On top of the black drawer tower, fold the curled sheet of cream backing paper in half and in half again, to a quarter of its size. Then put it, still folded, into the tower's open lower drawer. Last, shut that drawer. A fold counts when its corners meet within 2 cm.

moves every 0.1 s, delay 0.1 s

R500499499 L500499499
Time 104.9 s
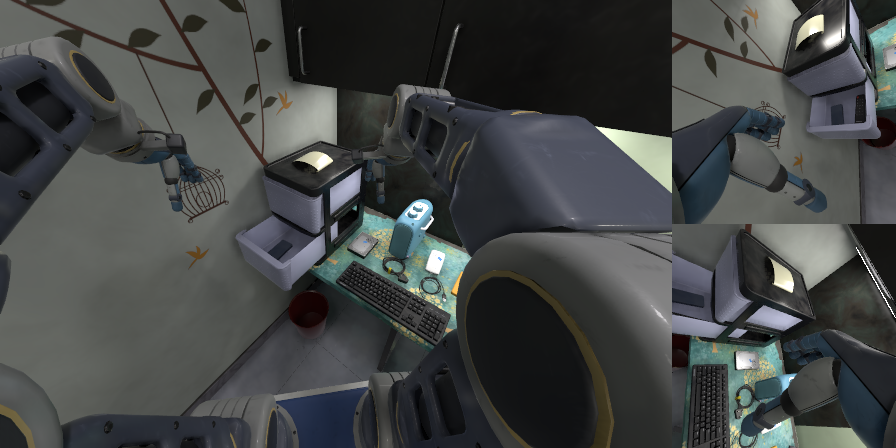C541 R521568363500600500487500599080t513490603i518589604m503590605r489590602e527523257 L426556340500600500513500401081t513510603i518411604m503411605r489410602e458524241

R500497499 L500497499
R500493499e500494500 L500493498e500494500
R500487498e500486500 L501487498e500486499
R501481498e500480500 L501480499e500480499
R501476498e500479500 L500476499e500479500
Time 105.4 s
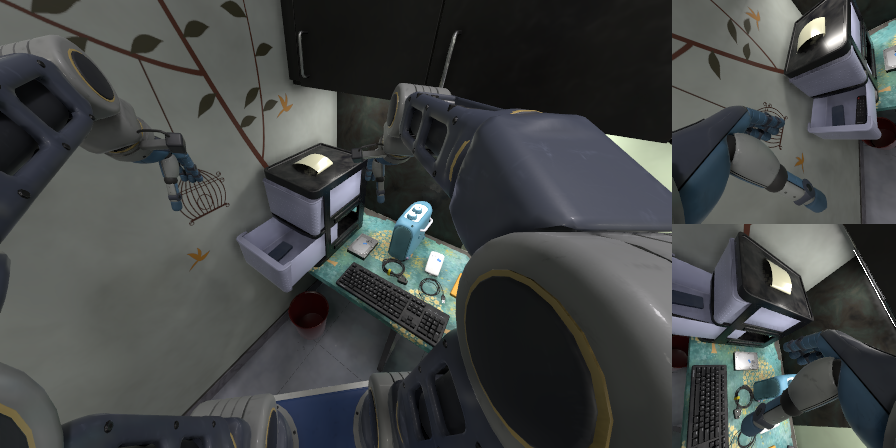C541 R521566366500600500487500599080t513490603i518589604m503590605r489590602e528522260 L427554343500600500513500401081t513510603i518411604m503411605r489410602e459523244

R500473499e500479500 L500473498e500479501
R500475499e500479500 L500475498e500479501
R500477499e500479500 L500477499e500479500
R500478499e500479500 L500478499e500479500
R500478499e500479500 L500479499e500479500
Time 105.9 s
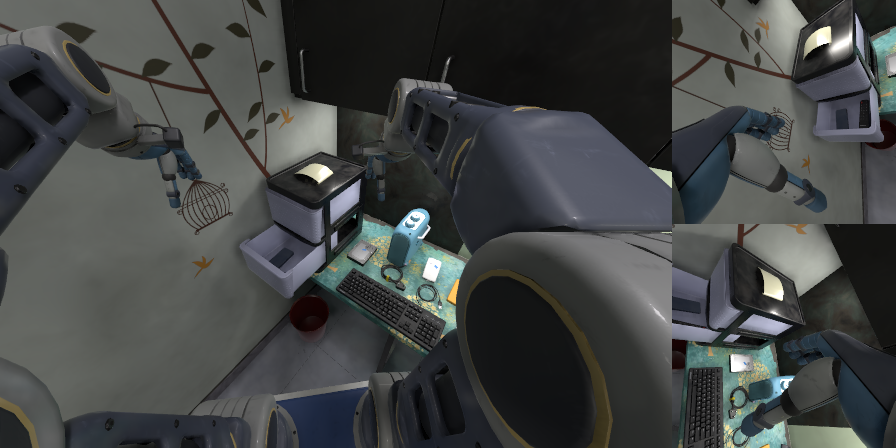C540 R523567366500600500487500599080t513490603i518589604m503590605r489590602e529524259 L429554343500600500513500401081t513510603i518411604m503411605r489410602e461525244

R500478499e500479500 L500479499e500479500
R500479498e500479500 L501479499e500479500
R501480498e500479499 L501479498e500479499
R501479499e500479500 L500479498e500479499
R500477499e500479500 L500478498e500479500
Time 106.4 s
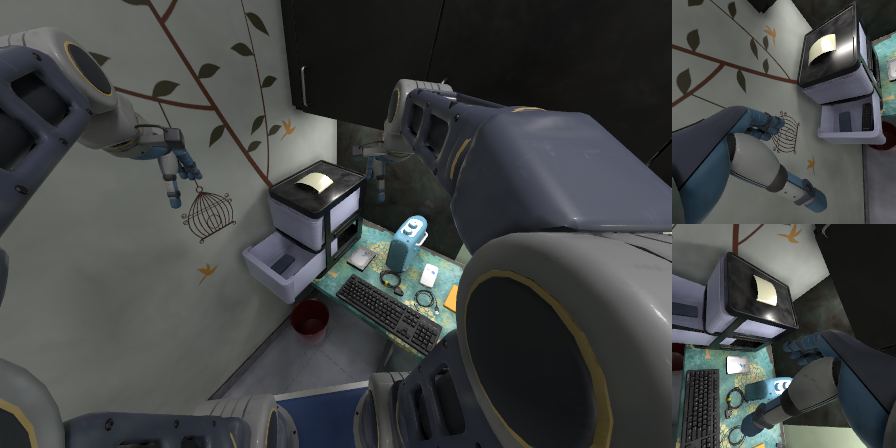C541 R523569359500600500487500599080t513490603i518589604m503590605r489590602e530526252 L429556335500600500513500401081t513510603i518411604m503411605r489410602e461527236

R500478499e500479500 L500478499e500479500
R500479498e500479500 L500479499e500479500
R500483498e500479499 L500483499e500479499
R500488499e500482500 L500488498e501483498
R500494499
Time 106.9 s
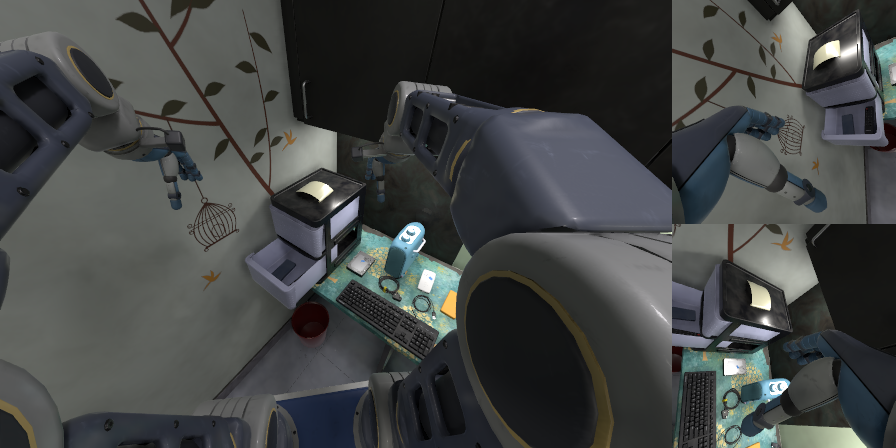C541 R524571365500600500487500599080t513490603i518589604m503590605r489590602e531527259 L430559343500600500513500401081t513510603i518411604m503411605r489410602e462528243

hold
hold
L501498499
hold
R501499498
Rt500498499i500503498m500501499
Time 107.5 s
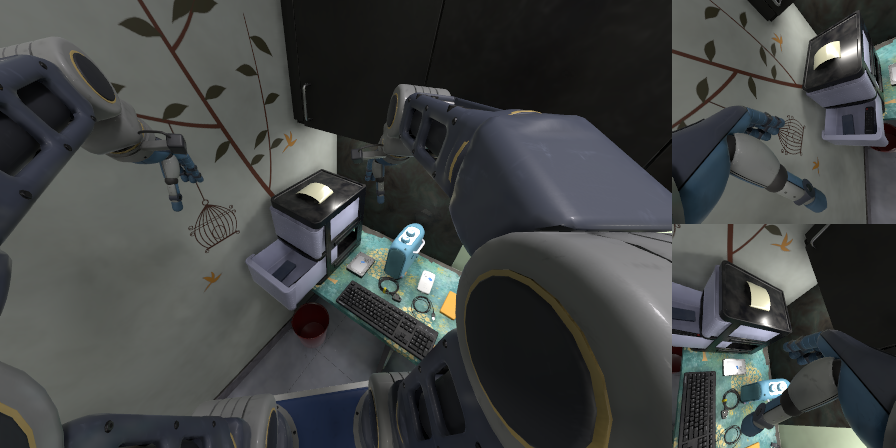C541 R522570365500600500487500599080t513490603i518589604m503590605r489590602e528524258 L428557342500600500513500401081t513510603i518411604m503411605r489410602e460525242

Rt500491496i500510495m500507497r500504498
Rt499485492i500516490m500512493r500509495
Rt499484489i500516489m500513491r500517489
Rt499488490i500512490m500513489r500516488
Rt501494494m500510492
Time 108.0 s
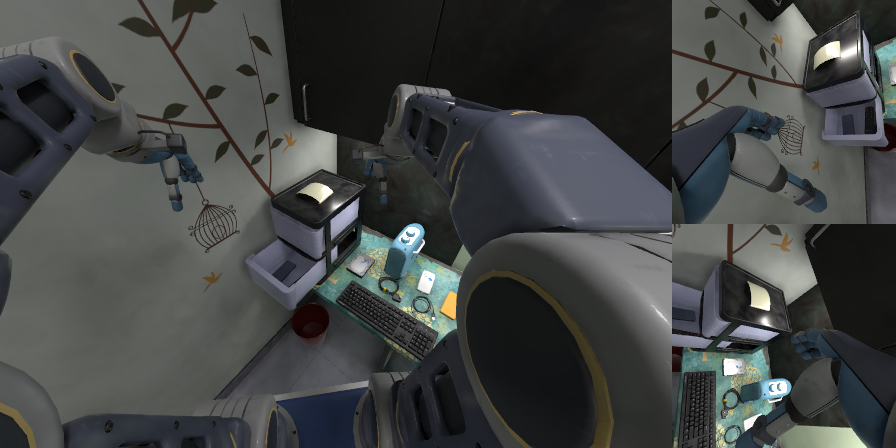C541 R522570365500600500487500599080t512474594i518606594m503602597r489603594e528524258 L428557342500600500513500401081t513510603i518411604m503411605r489410602e460525242

Rt501497496r500505495
hold
hold
Li499500500m500504500r500501500
Li498500500m500524497r500515501
Li496500500m501545480r500540492
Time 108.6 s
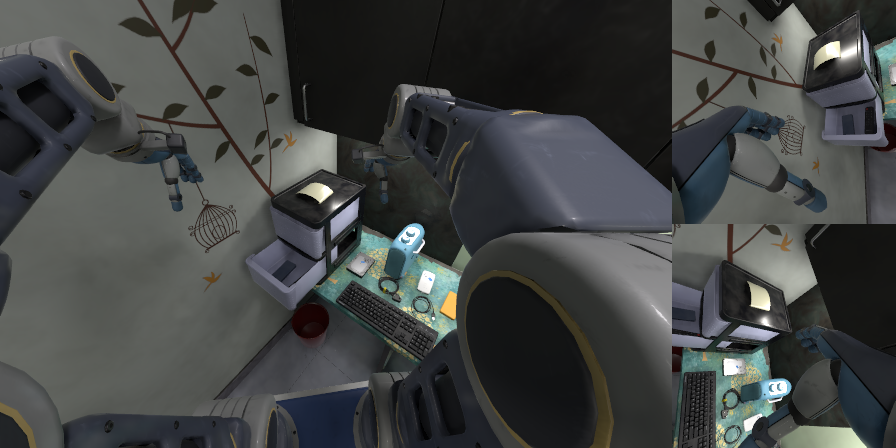C541 R522570365500600500487500599080t513469589i518610589m503610591r489611587e528524258 L428557342500600500513500401081t513510603i518411604m503411605r489410602e460525242

Li496500500m501544466r502552467
Lm501525463r502537454
Lm500509478r502514465
Lm501502491
Lm500501497r500500496
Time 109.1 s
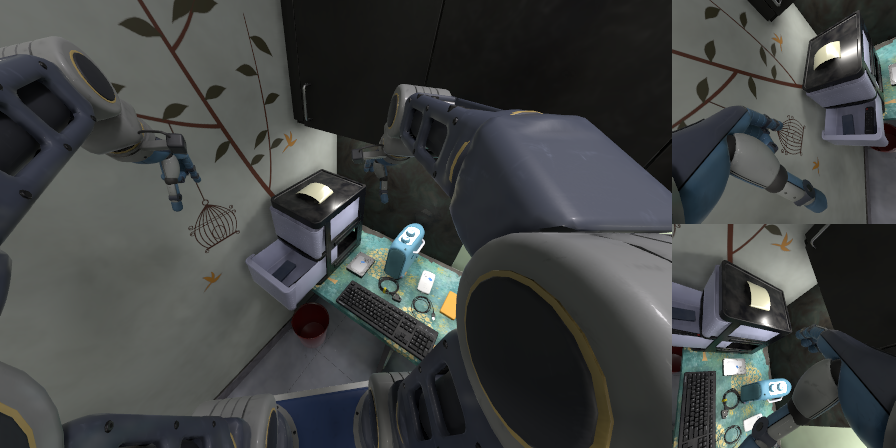C541 R522570365500600500487500599080t513469589i518610589m503610591r489611587e528524258 L428557342500600500513500401060t513511603i513412604m505463566r491466560e460525242

R499500500t500501502i500498502m500498502r500498502 L499500500500499500500t500499500i500499500
R494505509501498498500t500503503m500499501 L492505514501494502500m500500499r500500499
R489512520503495497500t500501502i500497503m500497503r500497503 L484511531503487505500t500498500i500501500
R486516525504493496500t500503502i500498501m500499500 L481516540504485506500t500499500
R485516525504493495500t500510507i500493504m500496502r500496503 L480517541505485506500t500499501
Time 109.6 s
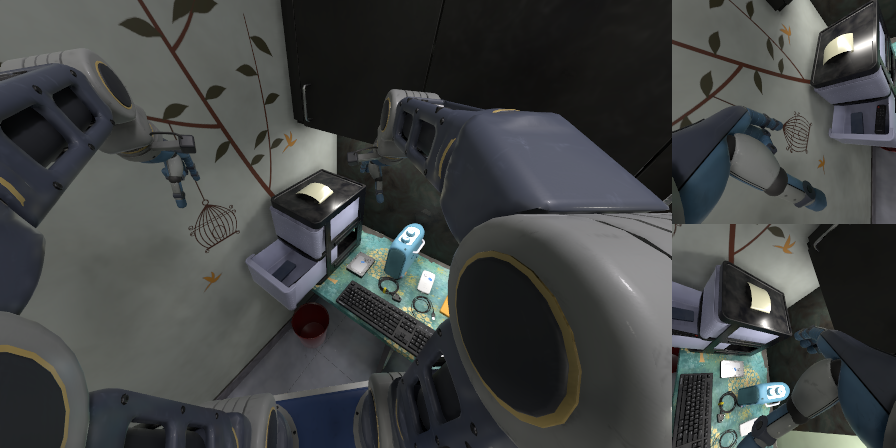C541 R520573367502600502484499599080t513471591i518608592m503609592r489609589e529524260 L424560346497600501522502403058t513509603i513412604m505464563r492466556e460525245

R485516525503494495500t500503503i500497503m500497503 L481518542507487505500
R486516526503494496500t500503502i500497502m500498501r500496503 L482520542508489504500t500498501i500501501
R486516526504493496500t500496497i500499501m500498502 L484521542509491503500
R486515525504493496500t500501501i500496503m500496504r500496503 L486522542510492501500t500498501i500503501
R485515525504494496500 L489524541511494499500
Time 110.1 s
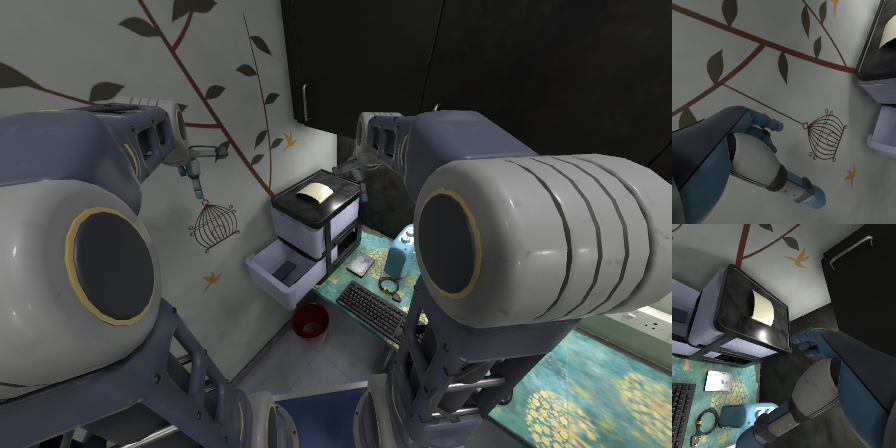C541 R512582384510599508471495596080t513476595i518603595m503605595r489603594e527524277 L413571373487599512544516411056t513507604i513414605m505464563r492466556e457524267

R485516525504494496500i500495504m500495504r500496503 L492526541511496498500t500498500i500502500
R486516525504493496500t500502502i500497502m500496502 L494528540512498496500t500495501i500506501m500500499
R486516525503493495500t500503502i500496503m500495503r500496503 L497529539512500494500t500498500i500502500
R485515525503494495500t500503502i500497501m500497502 L500530537512501491500t500494501i500506501r500500499
R485516525504494496500t500504502i500496502m500496502r500496502 L503531536513502488500t500499499i500499499r500499500
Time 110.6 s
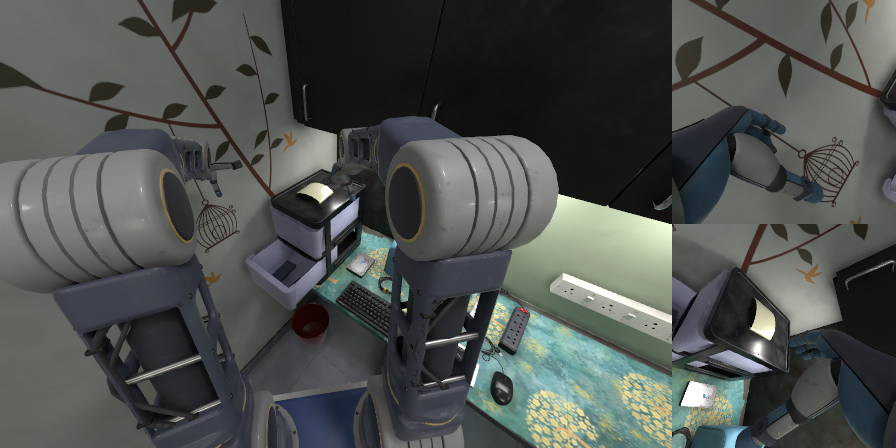C541 R504591399517597516459492591080t513479598i518598600m503598601r490598597e524527291 L409586396492595531551530419049t513503605i513420606m505464562r492466556e453529286

R486516525504494496500t500504502 L505530530512503486500t500496501i500505501r500500499
R486516525504493496500t500504502i500497502m500496502r500496502 L507527525511504486500t500501499i500498499m500500501r500500501
R486516525504493496500i500497502 L509523521510504485500
R487516526503494496500t500504502i500496502m500496502r500496502 L511521518509505484500t500501499i500498499
R486515526503494496500t500505503 L512519514508505484500
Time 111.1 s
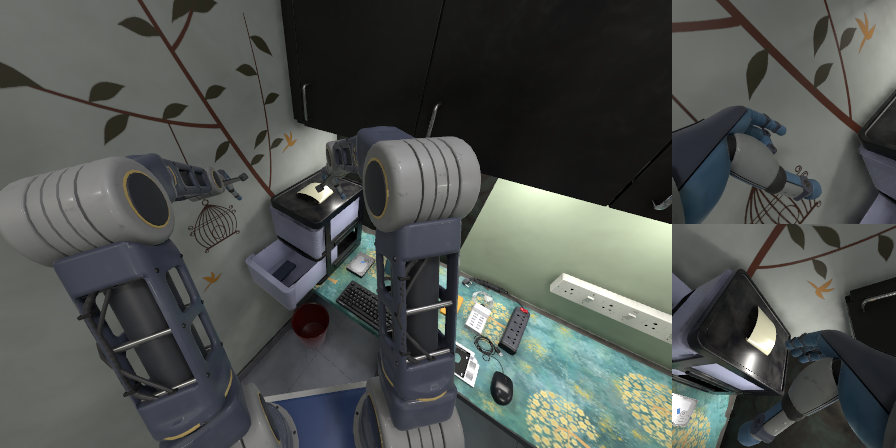C541 R496600414522594525447490584080t513484600i517593602m503593604r490593600e520533306 L413601413517585549555533423045t513500605i513421605m505464563r492466556e434537297

R486516525504493495500t500508502i500495501r500497501 L512517512508505484500t500499500i500502500
R486516525504493495500t500501500i500497501m500497500 L513515509507505483500i500501500
R485516525504494496500t500505501i500499500m500499500r500496500 L513513507506505483500i500502500
R486516525504494496500t500517504i500492503m500494501r500497500 L513510505506506483500t500499500i500501500
R487516525504493496500t500501501i500496501r500496500 L512509503506506483500i500502500
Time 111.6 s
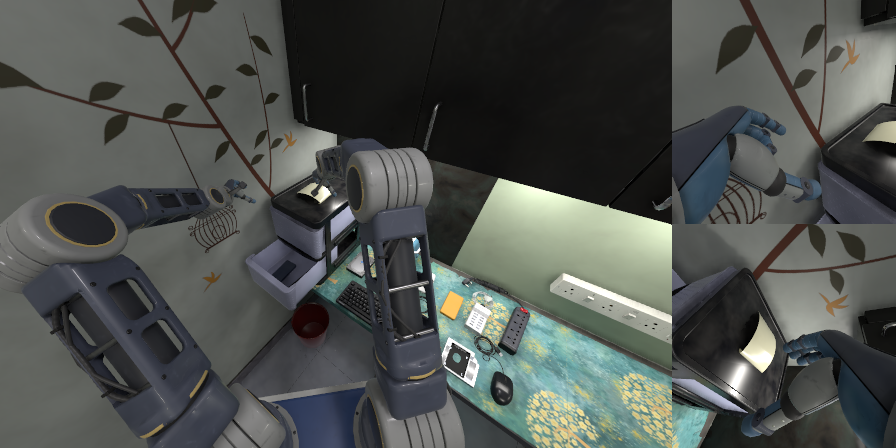C541 R488609429527590533437490577080t512490603i517587604m503589605r490588602e516542321 L421610420546569557557526422045t513500604i513422605m505464563r492466556e409552299

R486516525503493496500 L511507502506505483500t500499500i500501500
R487516525503494496500t500498499i500499499m500497500r500496500 L511506501505505483500
R486516525504494496500i500501499 L510505499504506483500t500498500
R486515526504493496500t500505500i500502499m500496500r500496500 L510503497504506483500t499500500i500501500
R487516526504493496500i500503499 L509501496505506483500t500498500
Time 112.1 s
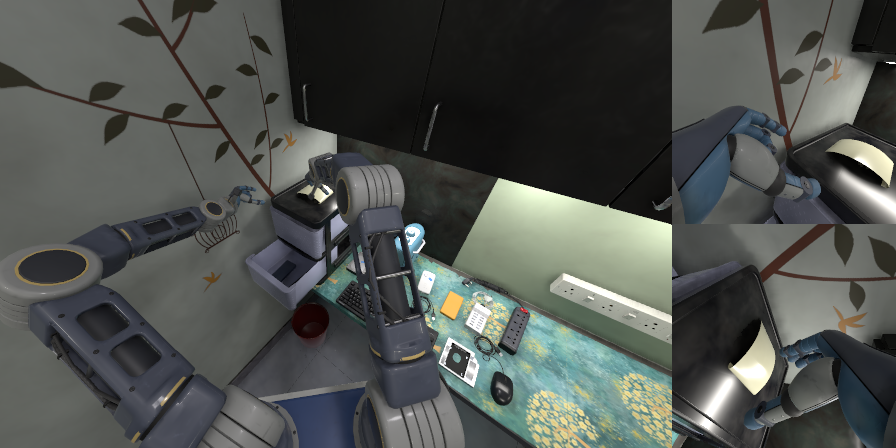C541 R480618444529586542427492568072t513496605i517579607m503583605r490582602e512555334 L427614422570544556556515418043t513499604i513423605m505464563r492466556e390575298

R488516525504494496500t500504500i500499498m500496500r500496500 L509500495504506483500t499500500i500502500
R486516525504494496500t500508501i500503499m500498500r500498500 L507499494504506483500t500498500
R486515526504493495500t500503500i501506498m500497500r500496500 L507498493504507483500t500500501
R487516525503493495500t500502500i501500499m500497500 L506498493503507483500t500498500
R487515524503494496500 L506497493503506484500
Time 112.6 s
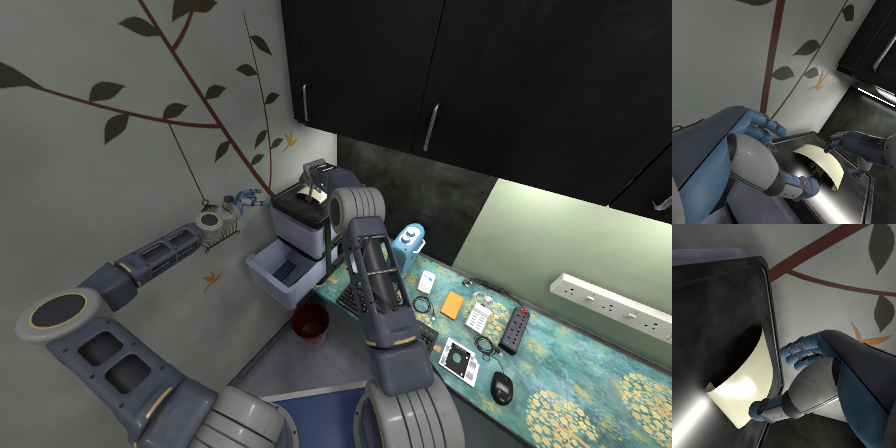C541 R473627459531580551419494558063t513503605i517582606m503578606r490578602e509575346 L432613419586515550549505413041t513498605i513425605m505464563r492466556e380603296

R492510515503496498500i500496500 L504497494503504490500
Rt500499500
Rt500508500i499496501m500497500 L501498498500501499500
Rt500500499i500499500m500500499
R501499499t500504500i500497500m500498500 L501499499500500500500
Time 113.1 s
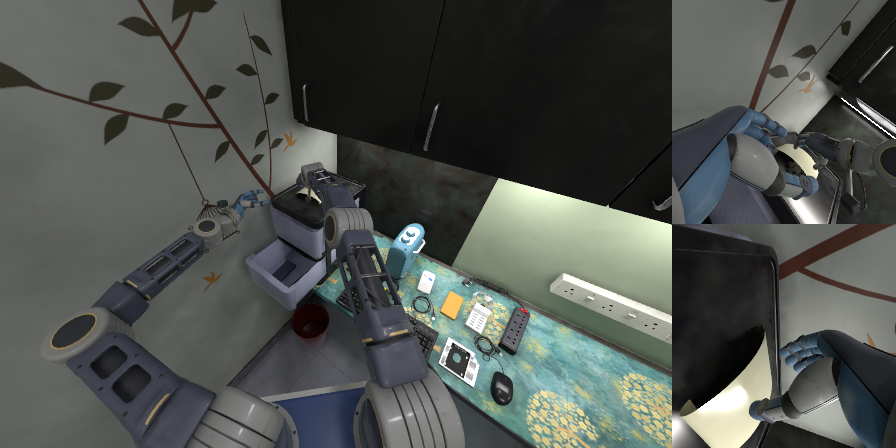C541 R469632466530577556415496552059t513505605i518577606m504575606r490576602e506591352 L433612417590500544544500410039t513496604i513425605m505464563r492466556e378616296

Rt500496500i500499499m500501500
Rt500497500
hold
Rm500501500
R501498498
R501497497 L502498498
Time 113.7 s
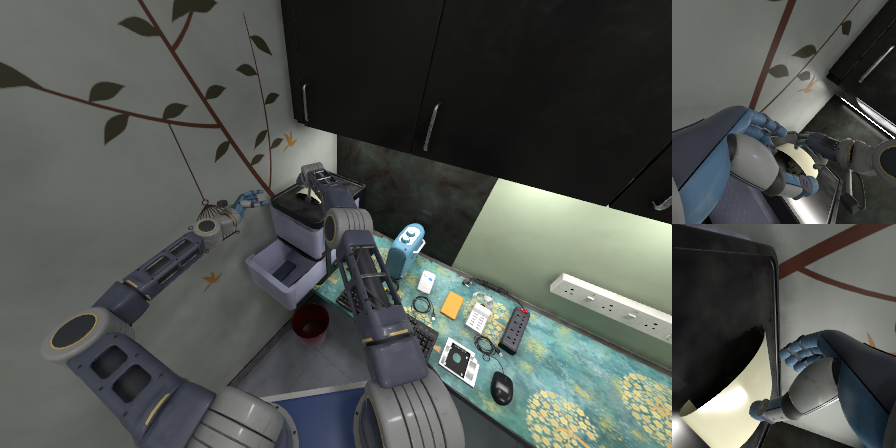C541 R469632466530577556415495552059t512503605i517575605m504575605r490576602e506591352 L433612417590500544544500410039t513496604i513425605m505464563r492466556e379616296

hold
hold
R501500498
R501508498500501500500
R501515498
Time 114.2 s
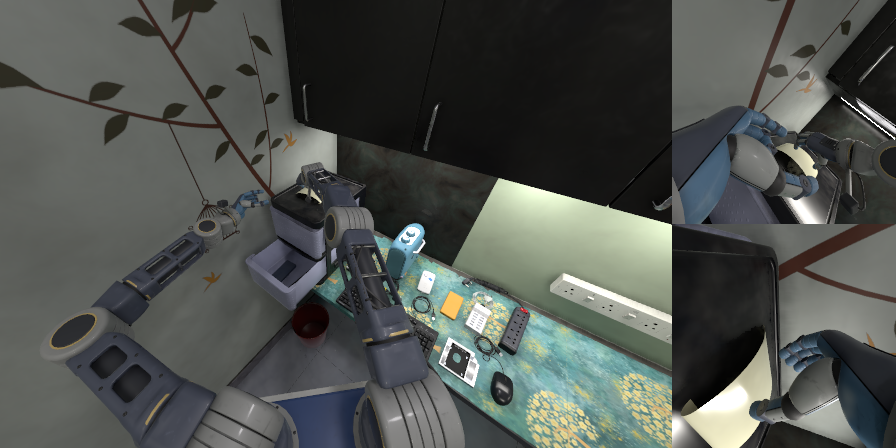C541 R469632466530577556415495553059t512503605i517575605m504575605r490576602e506590351 L433612417590500544544500410039t513496604i513425605m505464563r492466556e378615296

R500519499500501500500
R501518499500502500500
R500515499
R501511498
R501508498
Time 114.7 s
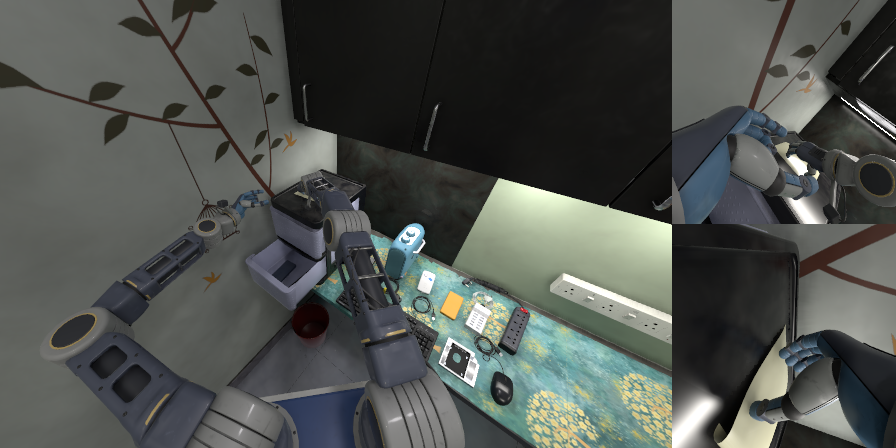C541 R469642466532578555416496555059t512503605i517575605m504575605r490576602e505593352 L433612417590500544544500410039t513496604i513425605m505464563r492466556e378615296

R501506499
R501503499
hold
hold
R500503486495501502500t502501500
R499503473490501505500i501501500
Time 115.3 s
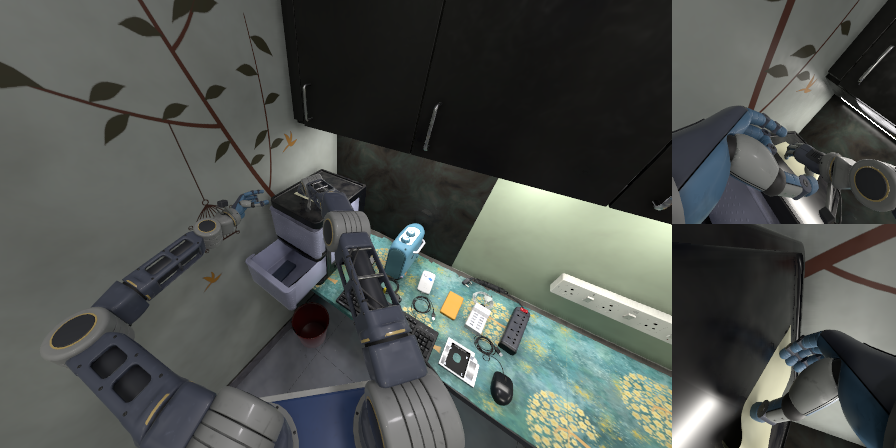C541 R469643466532577555416495555060t511503604i517575605m504575605r490576602e505594352 L433612417590500544544500410039t513496604i513425605m505464563r492466556e378615296

R499502467488502506500t504500500i502500501
R499502467489502506500
R498502467489502507500i503497501
R499502467488502507500t505500500
R499503467488502506500i503496500
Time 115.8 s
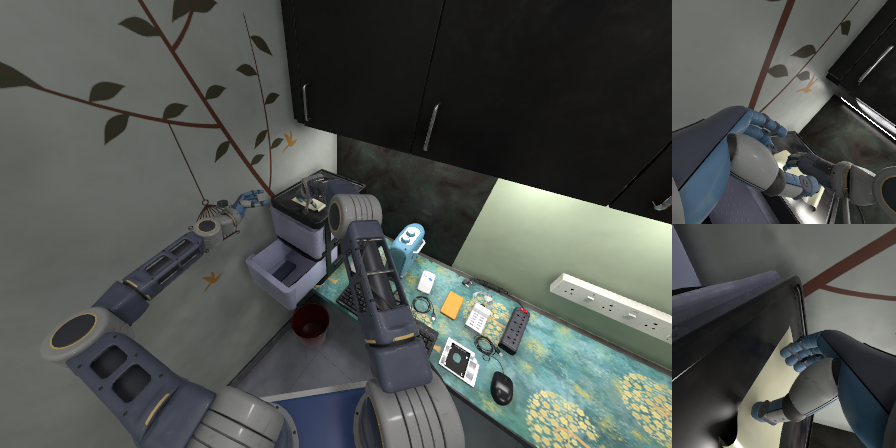C541 R468643451524589540419496558060t510504604i517578605m504575605r490576602e510577348 L433612417590500544544500410039t513496604i513425605m505464563r492466556e378615296

R498502468489502506500t505499501i502496500
R499494479492502504500i502496500
R500485491i501496500
R501478498t500501500i499499500
R501478499t498494500i499508500m500507500r500507500
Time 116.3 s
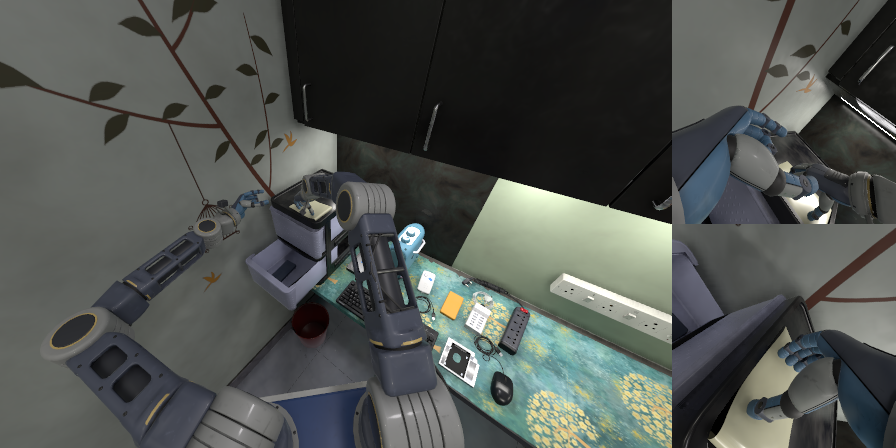C541 R467641439518595525421498561059t515503605i519574605m504575605r490576602e514568344 L433612417590500544544500410039t513496604i513425605m505464563r492466556e378615296

R502487503499500499500t497493499i499509500
R503497507498500498500
R503502509498500497500t499491499i499507500m500509500r500509500
R503501509498500497500t500494499m500506500r500506500
R503501509498500498500t500488495i500512495m500513496r500513496
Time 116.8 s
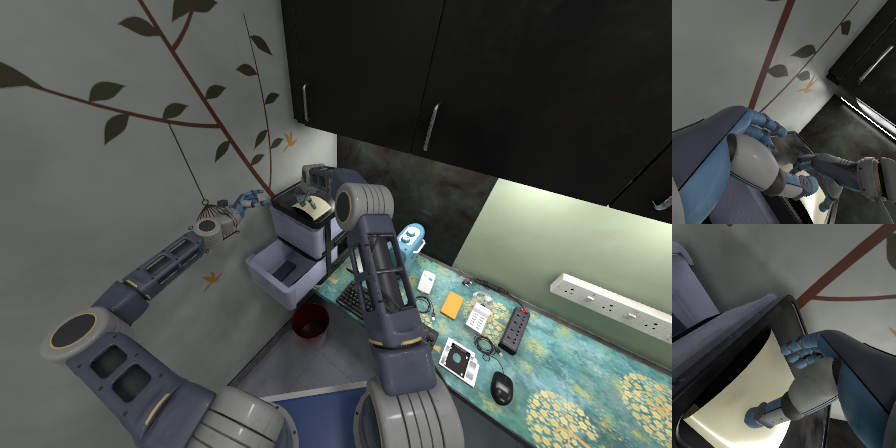C541 R468636442520595523421502561077t513494604i518584605m503584605r490584602e513570345 L433612417590500544544500410039t513496604i513425605m505464563r492466556e378615296

R503501509499500498500t500496498i500505498m500504498r500504499
R503502509499500497500t500491496i500514492m500512493r500512494
R503502509498500497500i500504498m500503498r500503498
R503502509498500497500t500490494i500513491m500514491r500513490
R503501507498500498500t499487490i500512491m500512492r500510492
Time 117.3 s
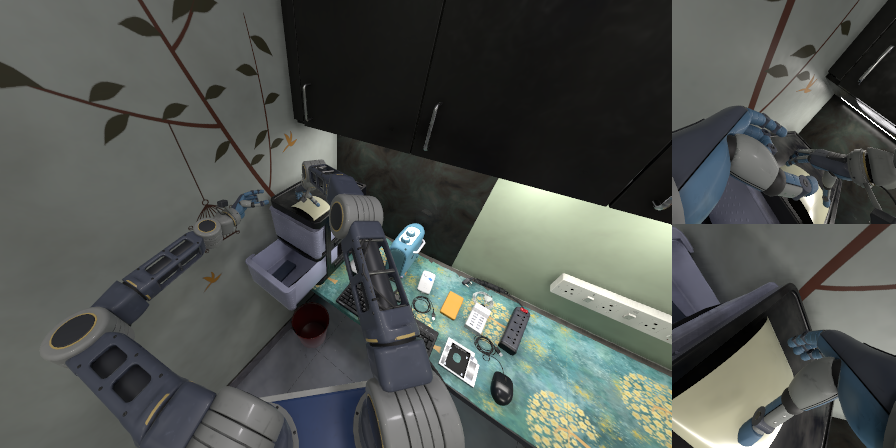C541 R469637447525595520421508561080t513482600i518598599m503598600r490598597e509581349 L433612417590500544544500410039t513496604i513425605m505464563r492466556e378615296

R502500504499500499500m500511492r500509494
Rt500495495r500505496
Rt501498497
Rm500500499r500502498
R501501498
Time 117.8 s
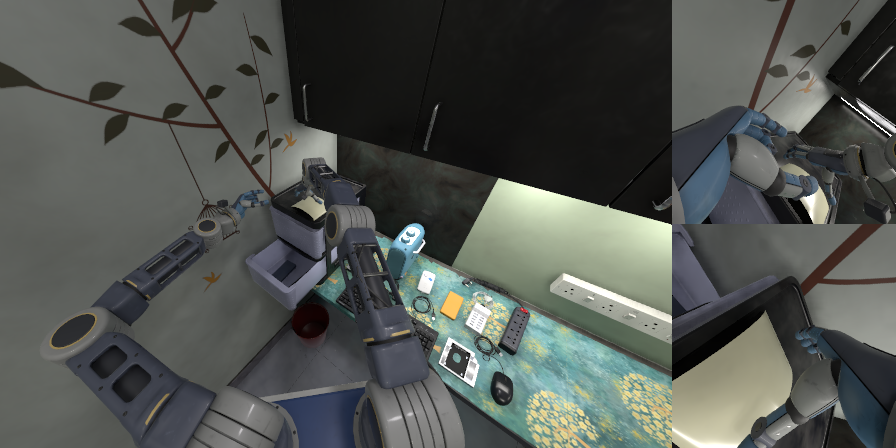C541 R470637450527595518421511561080t513470590i518610590m503611591r490610588e507588351 L433612417590500544544500410039t513496604i513425605m505464563r492466556e378615296

R502508498501501501500
R503515499502503501500
R502514499
R501509499
R501504499
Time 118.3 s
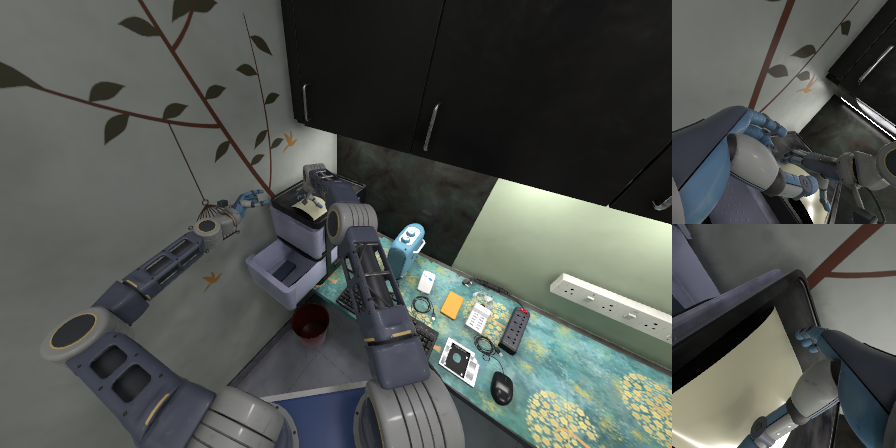C541 R470643450527595519423509563080t513469589i518610590m503611591r490611588e508587351 L433612417590500544544500410039t513496604i513425605m505464563r492466556e378615296

R501501499
hold
hold
R500498498500500501500t500503503i500496503m500496504r500496503
R500497498501500502500t500502502i500497502m500499501r500493506
R501496497501500502500t499505504i500495503m500499501
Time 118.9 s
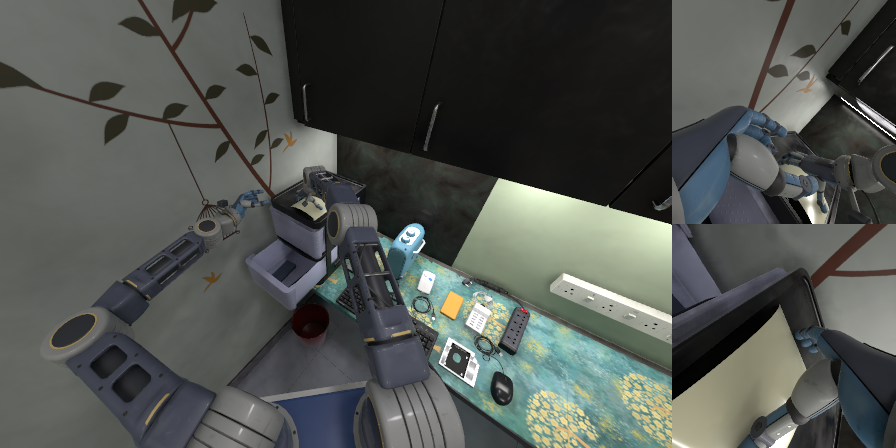C541 R470644450526595519423509563080t513469589i518609591m503610592r490610588e508587351 L433612417590500544544500410039t513496604i513425605m505464563r492466556e378615296

Rt499504504i500494504m500495504r500496504
R501497497501500501500t500509507i500496504m500490508r500495504
R501497497t500509506i500491506m500490507r500494504
R501496498t500508505i500495504m500494504r500494504
R500496498500500501500t500506503i500492505m500494503r500494503
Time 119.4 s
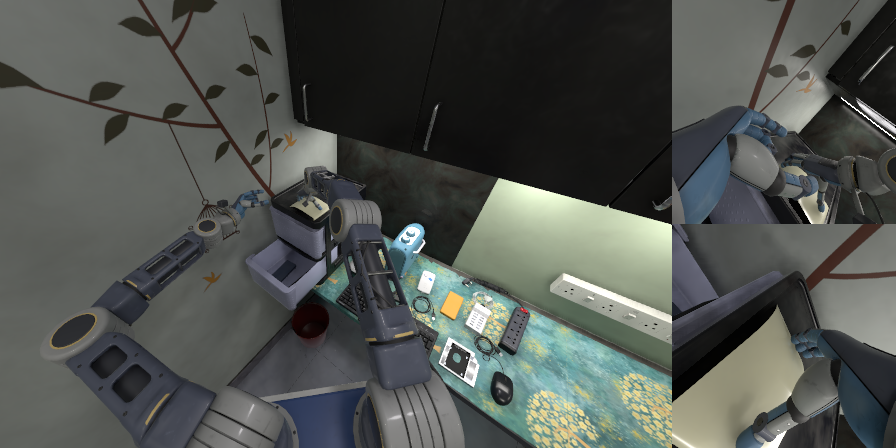C541 R470643449524595520423506563080t513479597i518601597m503600599r490601596e510583350 L433612417590500544544500410039t513496604i513425605m505464563r492466556e378615296

Rt500505503m500495503r500494503
R501497498500501501500t500505503i500494504m500490505r500495503
R502497497500502501500t500506503i500494503m500496503r500496503
R503496497499503502500t500507503i500494503m500491502r500491502
R503497496498504502500t500506502i500495502m500495500r500494501
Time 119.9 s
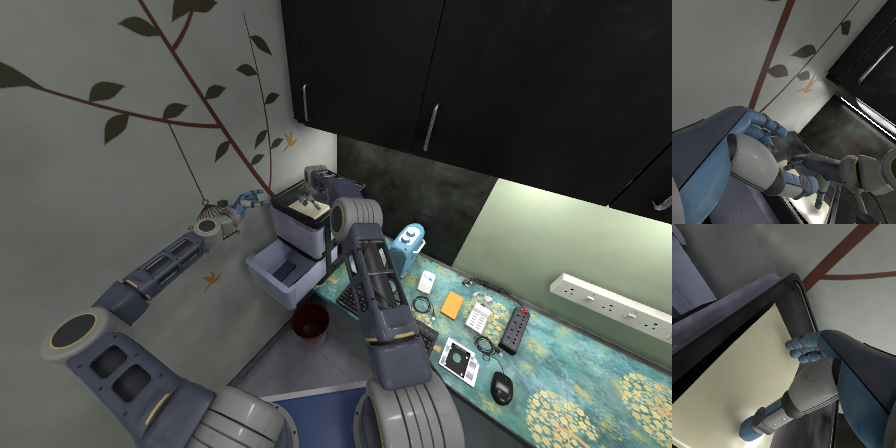C541 R470642449523595520424505564080t512487602i518592603m503590605r490593601e510582350 L433612417590500544544500410039t513496604i513425605m505464563r492466556e378615296

R503497496498505502500t500510501i500490501m500495500r500494500
R503498496497505503500t500507501i500494501m500495500r500495500
R504498496497506503500i500492500m500495500r500490500
R505499496497506503500t500504500i500496500m500495500r500495500
R505498495497506503500t500509500i500491500m500490500r500495500
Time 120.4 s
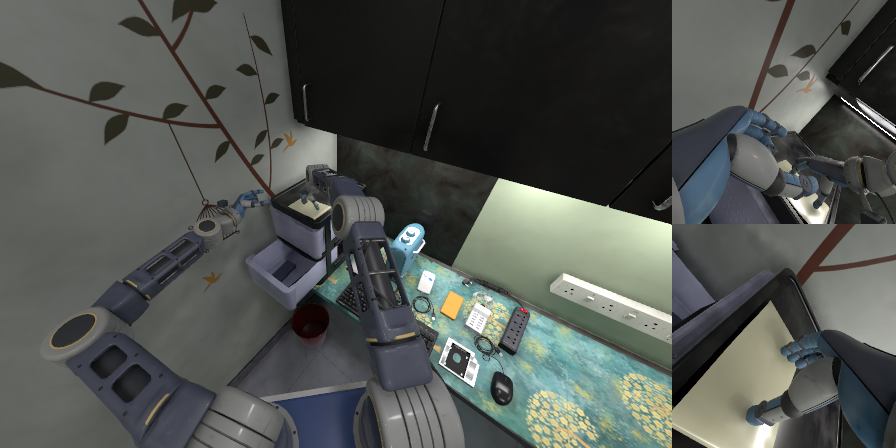C541 R472641447520597513430505571070t512498605i517580606m503582605r490581602e511580349 L433612417590500544544500410039t513496604i513425605m505464563r492466556e378615296

R506499495496507504500t500503500i500499500m500498500r500496500
R505498495497507504500t500508500i500496500m500497500r500494500
R505498496497507504500t501514500i500493500m500496500r500494500
R505498495497507504500t501513499
R505498495497507504500t501511498i500492499m500494499r500495500
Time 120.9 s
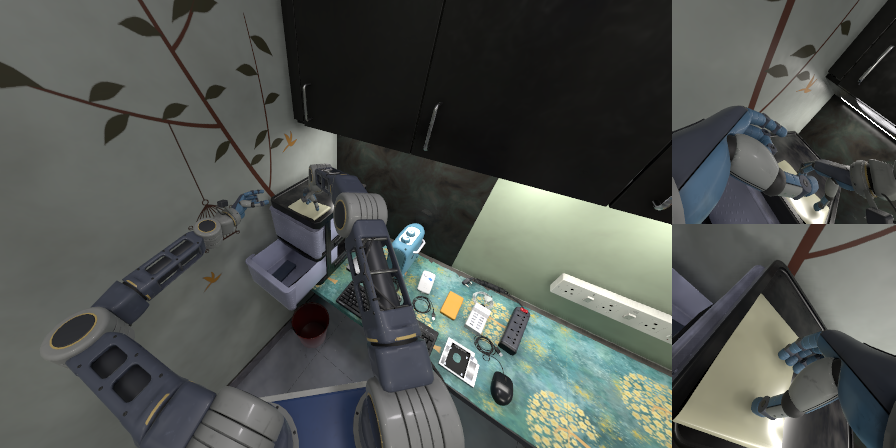C541 R474641445514599505439505579050t513510605i517571606m504574605r490572602e512578348 L433612417590500544544500410039t513496604i513425605m505464563r492466556e378615296

R505498495497507504500t499502500i500495500m500491500r500490500
R505498495497507503500t499501500i500495500m500488500r500490500
R505497496497506503500t499501500i500495500m500489500r500491500
R503498496497505503500t500503500i500494500m500495500
R503499496497505503500t500508500i500489500m500496500r500495500 L501499499
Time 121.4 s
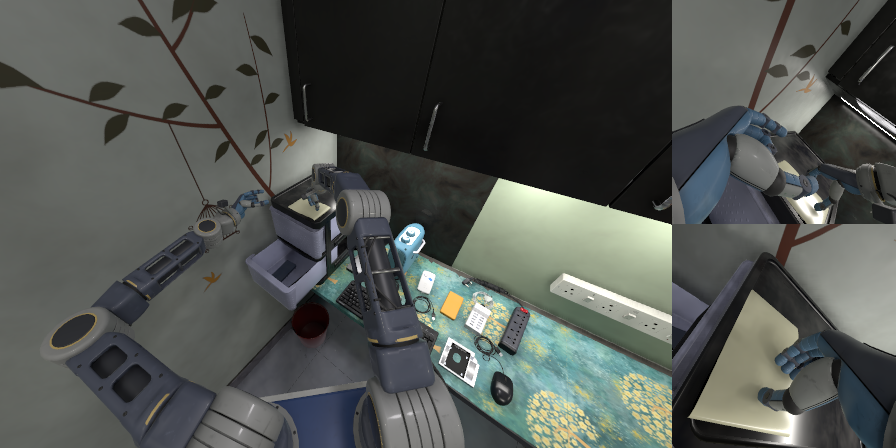C541 R476640443508600498449506586029t512519604i517562605m504560605r490560602e513575347 L433612417590500544544500410039t513496604i513425605m505464563r492466556e378615296

R503498496498504502500t500508500i500495500m500496500r500495500 L505500502
R503498497498503502500t500503500i500494500m500496500r500495500 L509501506
R503498498498503501500t500503500i500494500m500496500r500495500 L512502508
R502498498498502500500t500503500m500496500r500495500 L512502508
Rt500504500m500495500r500495500 L511502508
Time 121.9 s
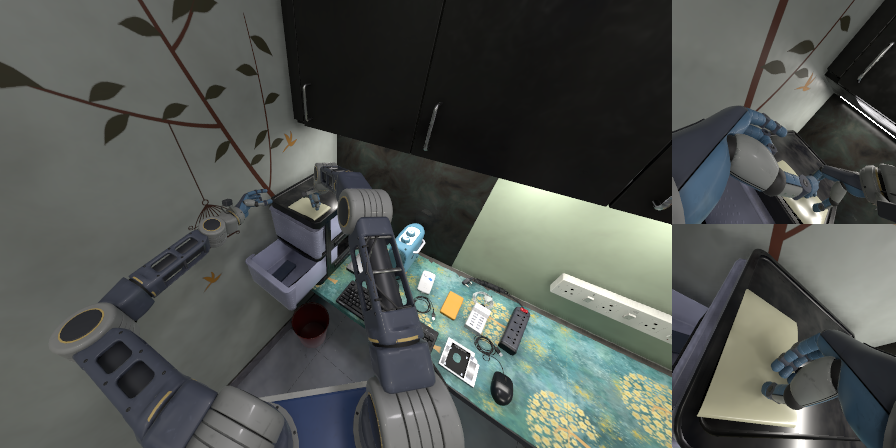C541 R477640442503600493455508589014t513526604i517551606m504554605r490552602e514574347 L437612420590500544544500410039t513496604i513425605m505464563r492466556e380616299

R501498499t500504500m500495500 L511502508
R501493499501500500500t500501500i500497499m499500500r500495500 L512502508
R501487499502500501500t501507498i500494498m500499499r500495500 L512502508
R502484499503500502500t501512496i500491497m500498499r500495500 L511502508
R502484499503500502500t500500501i500502501m500498501r500503500 L512502508
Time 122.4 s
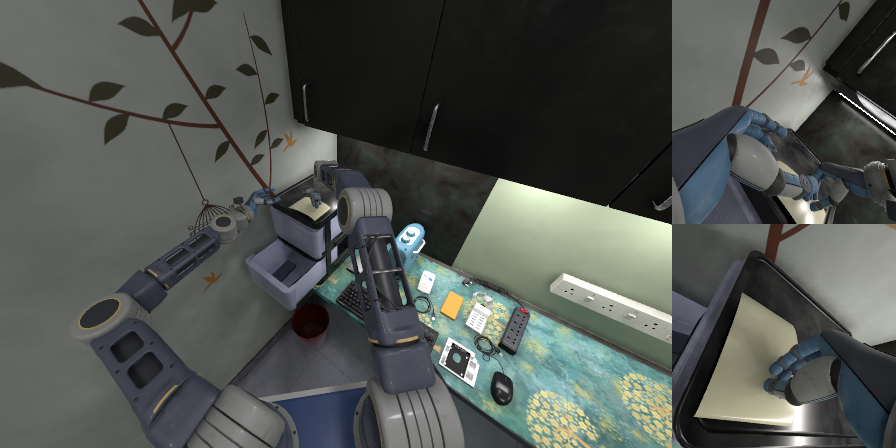C541 R477637442503600493456508589003t513531604i517545605m503550605r490545602e514573346 L442614425590500544544500410039t513496604i513425605m505464563r492466556e383616305

R502484499503500501500t500501500i500501500m500500501r500499500 L512502508
R502484498503500501500t500497501i500503500m500499500r500504500 L512502508
R502484498503500501500i500502501m500499500 L511501508
R502485499503500502500i500502501 L511501507
R501490499 L506500504
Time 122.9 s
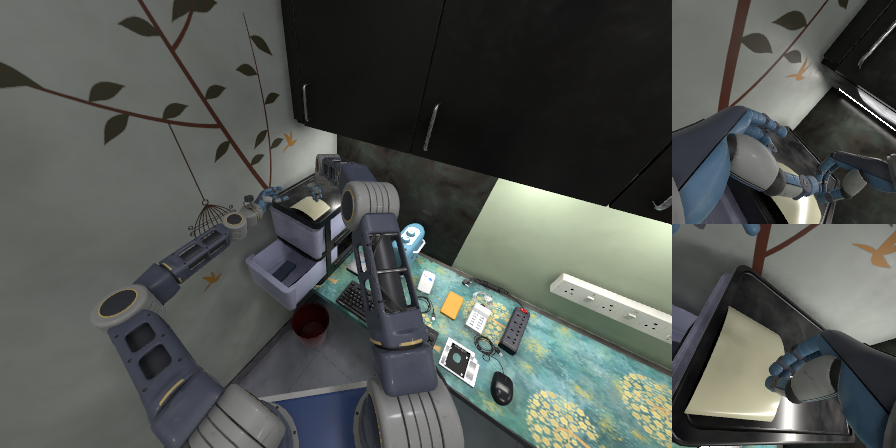C541 R478629442501600499456501590001t513533604i517546605m503547605r490546602e516568344 L449616430590500544544500410039t513496604i513425605m505464563r492466556e387617311

hold
hold
L501499498
R500500499t500493500i500506500m500506500r500506500
R499501500500497499500i500507500m500507500
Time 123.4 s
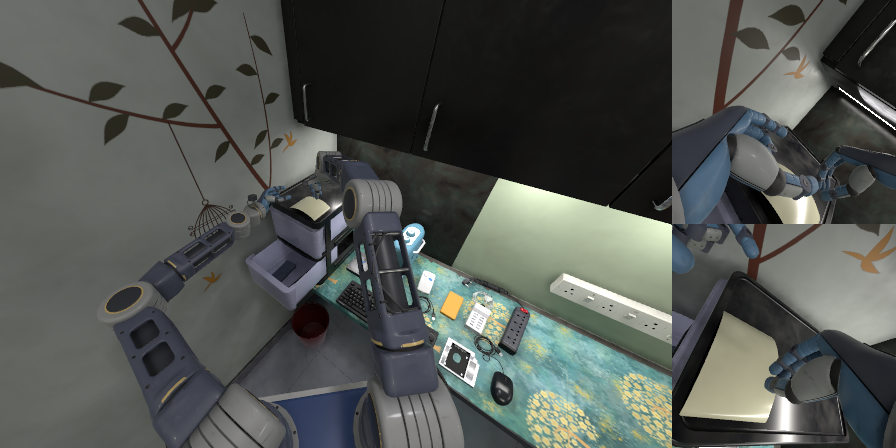C541 R478627442499600500456500590002t513532604i517547605m503547605r490548602e516567343 L450616431590500544544500410039t513496604i513425605m505464563r492466556e388617312

R498502500501495498500i500505500m500505500
R497503501501495499500t500491500i500509500m500509500r500509500
R496503501501495499500t500494500i500505500m500505500r500506500
R497504501501494498500t500488500i500512500m500512500r500512500
R497503501501494498500t500495500i500504500m500504500r500504500
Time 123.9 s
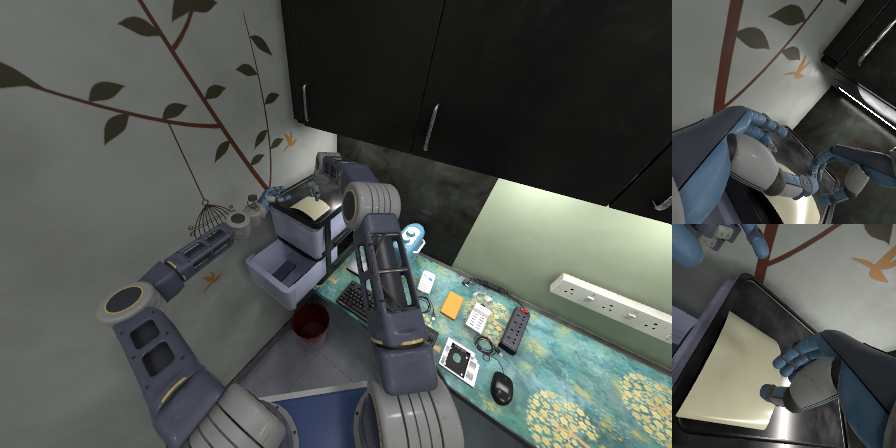C541 R477629443501600501449500586024t513521604i517558605m503558605r490559602e516569345 L450616431590500544544500410039t513496604i513425605m505464563r492466556e388617312

R497503502501495499500t500487500i500513500m500513500r500512500
R497503501501495499500t500496500i500504500m500504500r500504500
R497503501501494498500t500486500i500514500m500514500r500514500
R497503501501494498500t500496500i500504500m500504500r500504500
R496503501501494499500t500486500i500513499m500514499r500513499
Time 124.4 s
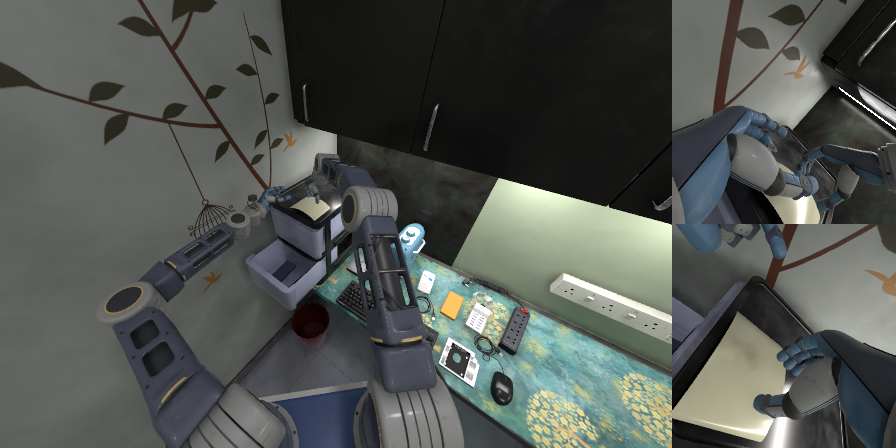C541 R475631444505600503440500580050t512508605i518571606m503571606r490571603e516574347 L450616431590500544544500410039t513496604i513425605m505464563r492466556e388617312

R497504501501495499500t500494500i500505500m500505500r500505499
R497503502501495499500t500486498i500513498m500515498r500516498
R497502501501494498500t500494499i500506500m500506500r500507500
R497504501501494498500t500487495i500515493m500516494r500514495
R496503501501495499500t500494498i500504498m500503500r500502500
